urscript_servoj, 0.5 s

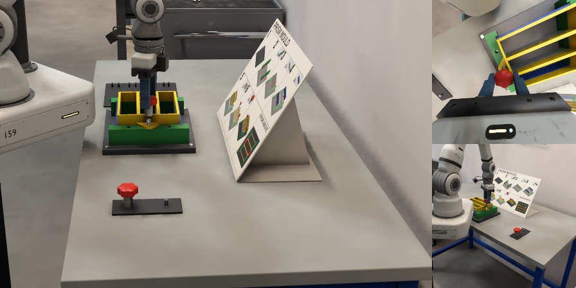R joints -56 20 139 1 21 -155, 247 283 123, -1 0 -100, -50 86 0, 39. Torso joints 606. Base. Camera 1418 -801 693, -61 69 -39, 74 67 2
servoj([-0.9840, 0.3504, 2.4259, 0.0162, 0.3713, -2.7012])
rq_move(165)
set_torso([0.606])
set_base([0.000, 0.000, 0.0000])

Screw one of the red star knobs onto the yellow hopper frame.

servoj([-0.9787, 0.3713, 2.4282, 0.0174, 0.3476, -2.7073])
rq_move(188)
set_base([0.000, 0.000, 0.0001])
